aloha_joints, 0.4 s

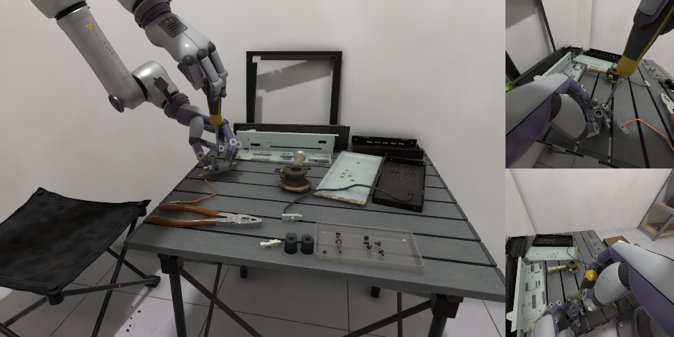R joints -29 84 56 119 -73 -10, 570 25 191, 43 2 -90, -12 -99 -8, 19, tips 15 33 137, 24 69 138, 6 67 137, -11 28 71. L joints 17 95 62 -111 -35 83, 601 62 23, -30 -55 -78, -88 48 0, 30, tips 17 -29 136, 24 -73 137, 6 -79 137, -11 -28 70. Camera 145 -487 320, 66 63 -40, 69 -72 -1
[0.297, 1.651, 1.077, -1.945, -0.606, 1.444, 0.29, 0.017, -0.029, 0.136, 0.024, -0.073, 0.137, 0.006, -0.079, 0.137, -0.011, -0.028, 0.070, -0.514, 1.465, 0.974, 2.080, -1.270, -0.176, 0.18, 0.015, 0.033, 0.137, 0.024, 0.069, 0.138, 0.006, 0.067, 0.137, -0.011, 0.028, 0.071]

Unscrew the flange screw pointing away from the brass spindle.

[0.298, 1.661, 1.070, -1.946, -0.604, 1.442, 0.14, 0.014, -0.051, 0.130, 0.025, -0.068, 0.136, 0.004, -0.062, 0.131, -0.011, -0.028, 0.071, -0.502, 1.510, 0.879, 2.136, -1.332, -0.167, 0.04, 0.015, 0.049, 0.133, 0.024, 0.061, 0.136, 0.005, 0.058, 0.133, -0.011, 0.028, 0.071]
